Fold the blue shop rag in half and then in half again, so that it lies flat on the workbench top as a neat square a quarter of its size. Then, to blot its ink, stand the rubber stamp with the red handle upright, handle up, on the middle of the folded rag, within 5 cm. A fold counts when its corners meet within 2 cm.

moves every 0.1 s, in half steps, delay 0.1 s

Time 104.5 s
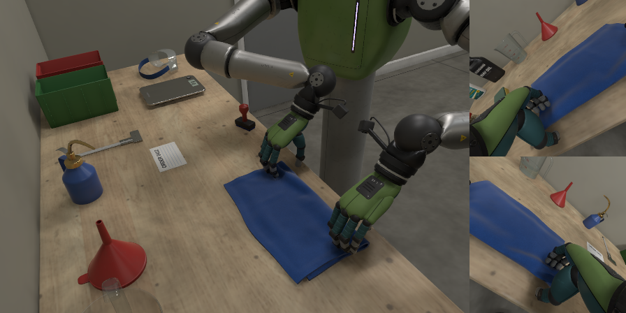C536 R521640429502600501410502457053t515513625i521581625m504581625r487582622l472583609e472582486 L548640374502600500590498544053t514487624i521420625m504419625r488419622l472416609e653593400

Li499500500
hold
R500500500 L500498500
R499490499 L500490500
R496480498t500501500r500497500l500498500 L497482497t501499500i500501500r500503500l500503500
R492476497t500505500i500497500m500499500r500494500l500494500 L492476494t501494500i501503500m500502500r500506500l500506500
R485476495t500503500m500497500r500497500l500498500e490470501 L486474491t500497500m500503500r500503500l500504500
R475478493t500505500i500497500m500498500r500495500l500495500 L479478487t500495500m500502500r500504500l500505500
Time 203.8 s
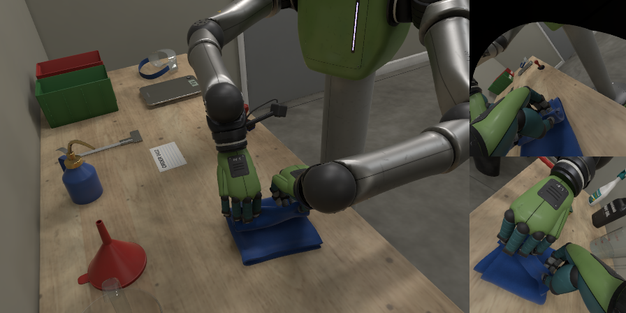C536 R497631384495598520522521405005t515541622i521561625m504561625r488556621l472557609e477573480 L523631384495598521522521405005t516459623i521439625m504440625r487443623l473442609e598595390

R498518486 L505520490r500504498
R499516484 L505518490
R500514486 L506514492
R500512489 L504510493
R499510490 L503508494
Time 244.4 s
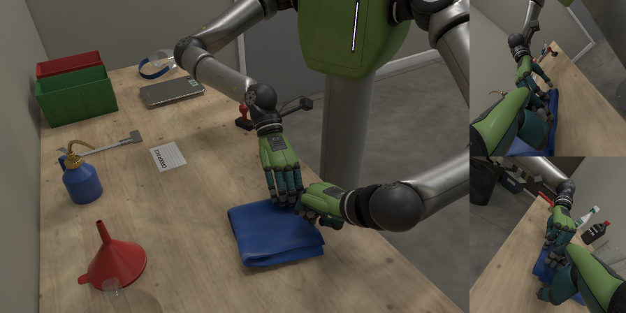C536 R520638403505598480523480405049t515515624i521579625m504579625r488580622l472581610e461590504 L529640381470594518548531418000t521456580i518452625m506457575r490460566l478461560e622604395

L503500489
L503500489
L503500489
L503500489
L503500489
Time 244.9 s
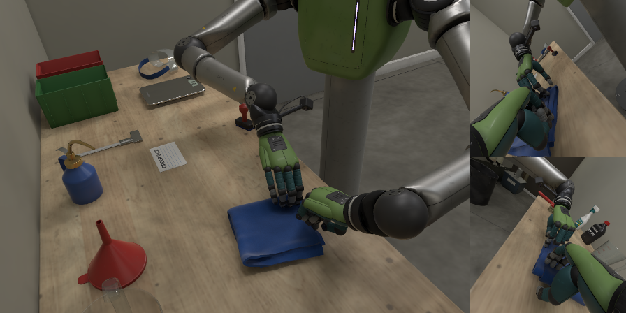C536 R520638403505598480523480405049t515515624i521579625m504579625r488580622l472581610e461590504 L530640378470594518548531418000t521456580i518452625m506457575r490460566l478461560e621603394

L502500487
L502498487
L503498489
L503500489
L502500490
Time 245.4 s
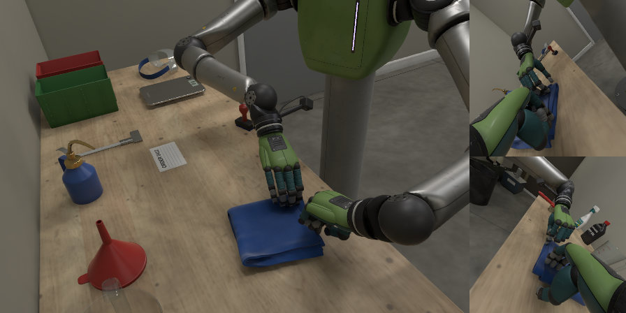C536 R520638403505598480523480405049t515515624i521579625m504579625r488580622l472581610e461590504 L531639375470594518548531418000t521456580i518452625m506457575r490460566l478461560e620603394

L502500490
L503500489
L502500487
L502500487
L503500489
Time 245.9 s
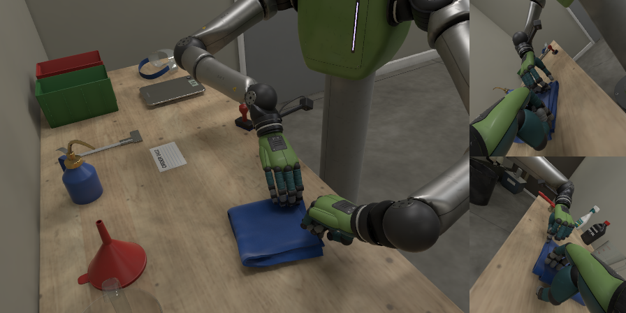C536 R520638403505598480523480405049t515515624i521579625m504579625r488580622l472581610e461590504 L532639371470594518548531418000t521456580i518452625m506457575r490460566l478461560e619602393

L502500490
hold
hold
hold
L500502500
L501502499
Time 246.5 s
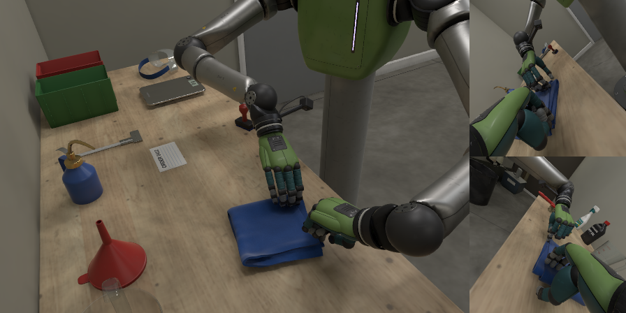C536 R520638403505598480523480405049t515515624i521579625m504579625r488580622l472581610e461590504 L532639370470594517548531418000t521456580i518452625m506457575r490460566l478461560e618602393

L503502500
L501502501
L500504500
hold
L500502500
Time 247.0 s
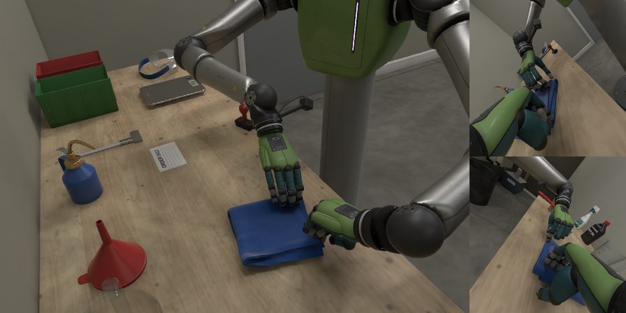C536 R520638403505598480523480405049t515515624i521579625m504579625r488580622l472581610e461590504 L532640370470594518548531418000t521456580i518452625m506457575r490460566l478461560e618602393

L500502500
L500504500i499500500
hold
L501502501
L500502500
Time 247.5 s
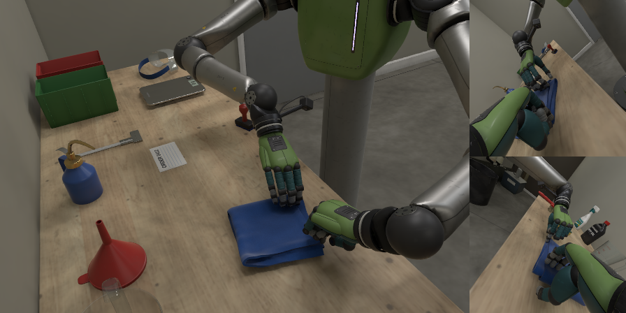C536 R520638403505598480523480405049t515515624i521579625m504579625r488580622l472581610e461590504 L532641370470594518548531418000t521456580i517452625m506457575r490460566l478461560e618602393

L501502499
L500502500
hold
L500504500
hold
L500500500
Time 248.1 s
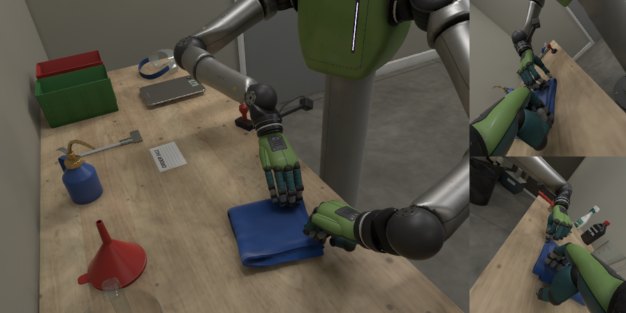C536 R520638403505598480523480405049t515515624i521579625m504579625r488580622l472581610e461590504 L532641370470594518548531418000t521456580i517452625m506457575r490460566l478461560e618602393

hold
hold
Li500501500
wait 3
R496496498
R490492498
R486494497
R482498495
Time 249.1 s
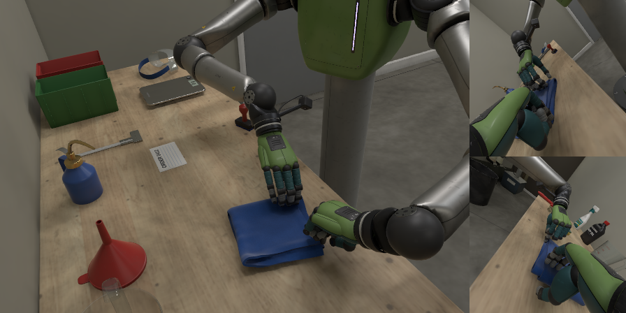C536 R519637403505598480523480405049t515515624i521579625m504579625r488580622l472581610e460589504 L532641370470594518548531418000t521456580i517452625m506457575r490460566l478461560e618602393

R482502495
R485506495
R492510497
R496512498
R500510500
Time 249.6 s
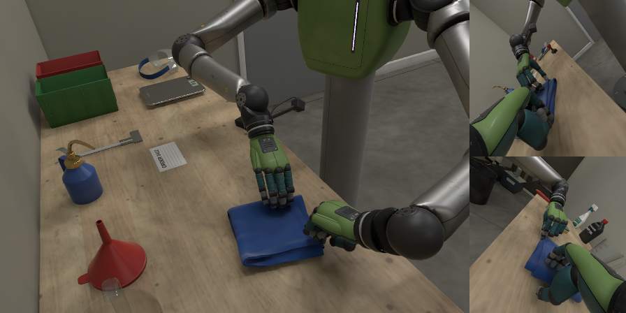C536 R515638401505598480523480405049t515515624i521579625m504579625r488580622l472581610e459589505 L532641370470594518548531418000t521456580i517452625m506457575r490460566l478461560e618602393

R501506499
hold
R500502500
hold
hold
R500500497t500502500i500498500m500498500r500498500l500498500
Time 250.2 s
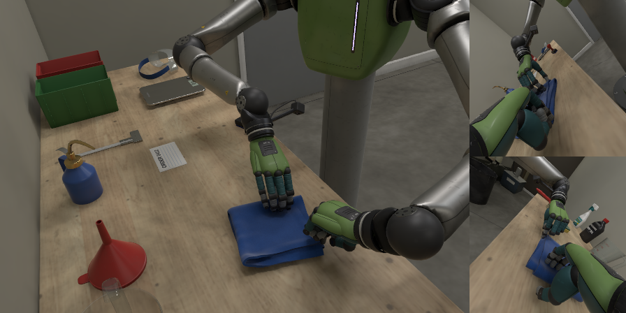C536 R515639401505598480523480405048t515515624i521579625m504579625r488580622l472581610e460589505 L532641370470594518548531418000t521456580i517452625m506457575r490460566l478461560e618602393

R502500496t500504500m500499500r500494500l500494500
R502498496t500502500m500498500r500498500l500499500
R500498494t500502500i500499500r500494500l500496500
R500500494t500506499i500496500m500498500l500496500
R502500496t500504500i500495500m500496500l501497500
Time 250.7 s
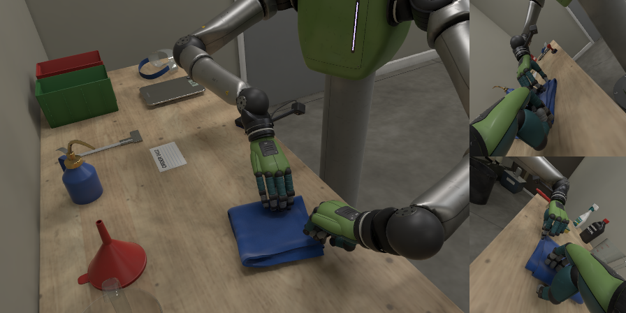C536 R515639400505598480523480405042t515519624i521576625m504576625r488573622l472576610e460589504 L532641370470594518548531418000t521456580i517452625m506457575r490460566l478461560e618602393

R502500496t500504500i500495500m500496500r500498500l501497500
R502500496t500503500i500495500m500496500r500497500l500497500
R502500496t500503500m500496500
R502498496m500499500r500496500l500495500
R502498496t500507499i500496499m500499500r500496500
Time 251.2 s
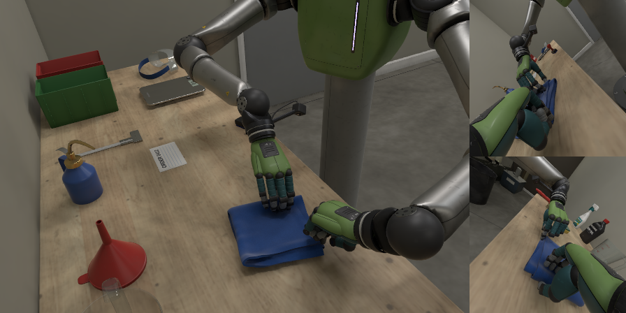C536 R515639399505598480523480405031t515524624i521569625m504570625r488569622l472571610e461589503 L532641370470594518548531418000t521456580i517452625m506457575r490460566l478461560e618602393

R502500496t500508499i500495499m500498500r500496500l500496500
R500500494r500497500l500497500
R500500494t500505499i500497500m500498500r500497500l500497500
R502500496i500497500m500498500r500497500l500497500
R502500496t500503500i500497500m500498500
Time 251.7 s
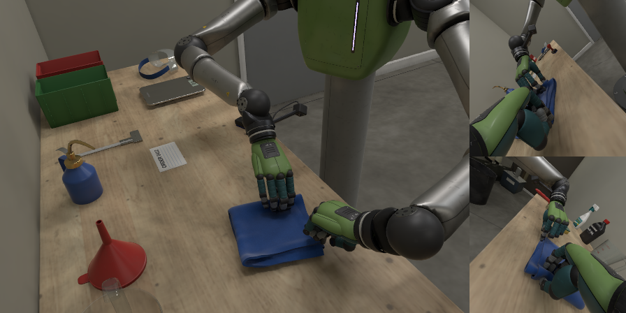C536 R516639398505598480523480405018t515533623i521565625m504567625r488564622l472566610e461589502 L532641370470594518548531418000t521456580i517452625m506457575r490460566l478461560e618602393

R500498494t500503500m500498500r500498500l500498500
R500498494i500497500m500498500r500498500l500498500
R502500496t500503499i500497499m500498500r500497500l500497500
R502500496t500503499i500497499m500498500 Li500501499
Rt500503499i500497499m500498500r500498500
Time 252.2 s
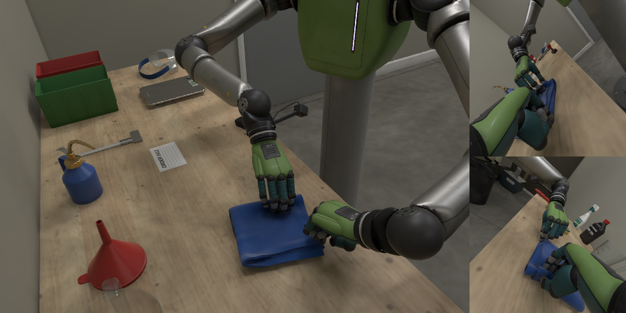C536 R516638397505598480523480405013t515535623i521561624m504564625r488560622l472562610e462589501 L532641370470594518548531418000t521456580i517452624m506457575r490460566l478461560e618602393

Li500501499
Li500502499
Rt501503500r500499500l500499500 Li500503499
Li501504499
R500498500m500499500 Li501505498
Rt500504499i500497500m500498500r500499500l501499500 L500502500i501505498
